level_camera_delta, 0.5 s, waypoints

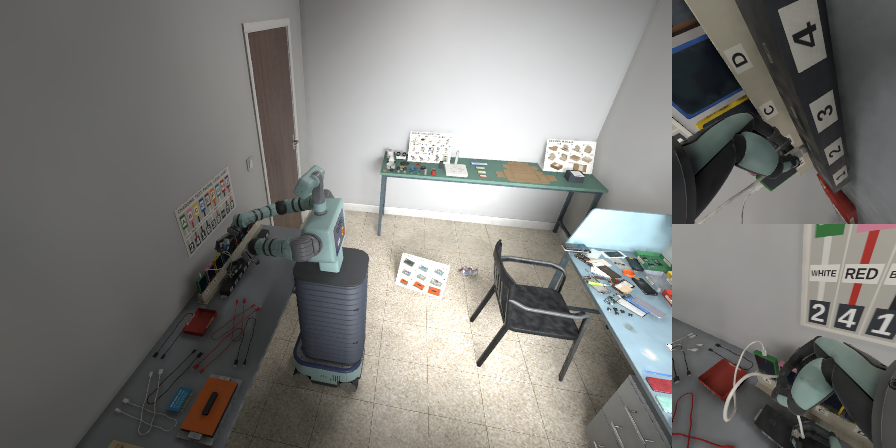R -630 1123 1409, 6 70 -72, -99 11 2, 0, tips 14 34 90, 16 45 91, 5 38 54. L -622 1301 1437, -23 38 -90, 95 -9 -28, 2, tips 15 -32 104, 18 -46 105, 6 -46 105. Base. Camera 2147, -1 55 83, 100 1 0

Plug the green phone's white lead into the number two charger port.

R500500500500500500500t501504498i501497498m500500500 L503503498500500500498t503470483i498520490m498510495 B500500500
